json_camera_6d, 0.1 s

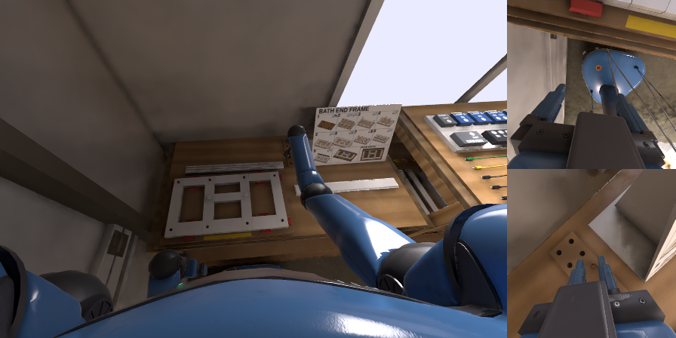R 240 -132 987, 25 9 96, 88 40 -26, 27. L -230 376 659, 0 56 83, 100 -6 4, 94. Base. Head -4 56. Camera 1621, 0 -56 -83
{"right": {"position": [0.240, -0.132, 0.987], "rotation": [0.406, -0.913, -0.023, 0.879, 0.398, -0.264], "gripper": 0.027}, "left": {"position": [-0.230, 0.376, 0.659], "rotation": [-0.075, -0.828, 0.556, 0.997, -0.063, 0.041], "gripper": 0.094}, "base": [0.000, 0.000, 0.000], "head": [-0.073, 0.978]}

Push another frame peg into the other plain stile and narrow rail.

{"right": {"position": [0.240, -0.129, 0.991], "rotation": [0.407, -0.913, -0.023, 0.879, 0.398, -0.264], "gripper": 0.027}, "left": {"position": [-0.230, 0.376, 0.659], "rotation": [-0.076, -0.828, 0.556, 0.997, -0.063, 0.041], "gripper": 0.094}, "base": [0.000, 0.000, 0.000], "head": [-0.074, 0.978]}
